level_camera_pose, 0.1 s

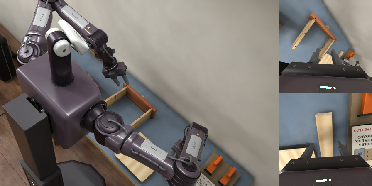R 374 1304 623, 0 100 1, 69 1 -72, 76. L 66 1129 945, 50 87 -7, 86 -50 -12, 40. Base. Camera 1367, 10 78 62, 99 -13 0
R593826406500600501569501428076 L517782486550587493586450488040 B500500500

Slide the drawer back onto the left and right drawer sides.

R596829408 L516782486
